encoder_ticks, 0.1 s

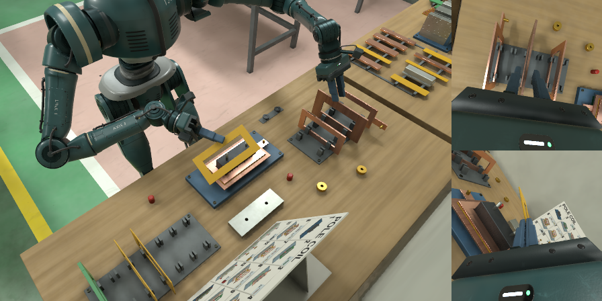R joints 30 39 -67 127 -32 -51 9, 467 -38 144, 90 42 -9, 26 -36 90, 1. L joints 62 62 -56 94 64 -72 27, 574 379 139, 50 0 -86, -1 -100 -1, 25. Torso joints 417. Base. Camera 941 -453 868, -46 43 -78, 67 75 1
2394,2490,1288,3493,1687,1462,2148,1,2752,2755,1407,3114,2775,1227,2360,25,417,0,0,2048

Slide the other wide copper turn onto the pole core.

2415,2443,1216,3441,1571,1479,2029,0,2752,2755,1407,3114,2775,1228,2360,25,417,0,0,2048
